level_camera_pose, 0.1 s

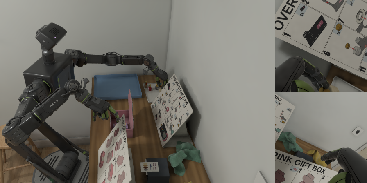R -131 810 963, 20 98 -4, 96 -21 -20, 96, tips 15 -12 123, 23 106 124, 6 106 125, -10 40 66, -21 39 60. L 199 1014 1588, 8 98 16, -91 1 40, 7, tips 15 -33 124, 24 -53 125, 6 -56 126, -10 -43 56, -22 -41 52. Base. Camera 1142, 1 56 83, 100 -3 0
R467703491520598496596479480096t500500500i500500500m500500500r500500500l500500500 L550753647508598516409501540007t500500500i500500500m500500500r500500500l500500500 B500500500

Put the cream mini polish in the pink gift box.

R467702491521598496596479480096i499500500m499500500 L538750642507599516410500543000t499491497i499501499m499506497r500501500l500500499
